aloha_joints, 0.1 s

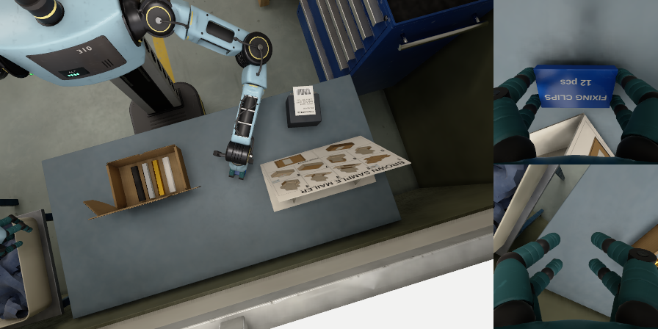R joints 62 59 -48 85 -102 106 69, 502 -382 222, -3 5 -100, -65 76 6, 34, tips 18 -25 131, 19 25 131, -19 25 131, -19 -25 131. L joints 41 61 -57 96 66 -80 1, 459 338 39, 2 0 -100, -87 49 -1, 86, tips 18 51 131, 19 -51 131, -19 -51 131, -19 51 131. Torso joints 739. Base. Camera 601 321 1110, -12 4 -99, 28 96 0
[0.709, 1.062, -0.993, 1.672, 1.153, -1.395, 0.012, 0.77, 0.018, 0.051, 0.131, 0.019, -0.051, 0.131, -0.019, -0.051, 0.131, -0.019, 0.051, 0.131, 1.081, 1.038, -0.841, 1.490, -1.789, 1.852, 1.209, 0.30, 0.018, -0.025, 0.131, 0.019, 0.025, 0.131, -0.019, 0.025, 0.131, -0.019, -0.025, 0.131, 0.739, 0.000, 0.000, 0.000]

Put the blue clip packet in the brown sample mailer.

[0.683, 1.105, -1.000, 1.751, 1.166, -1.387, -0.049, 0.63, 0.018, 0.046, 0.132, 0.019, -0.044, 0.132, -0.019, -0.045, 0.132, -0.019, 0.045, 0.132, 1.081, 1.037, -0.842, 1.489, -1.790, 1.852, 1.209, 0.31, 0.018, -0.025, 0.131, 0.019, 0.025, 0.131, -0.019, 0.024, 0.131, -0.019, -0.025, 0.131, 0.739, 0.000, 0.000, 0.000]
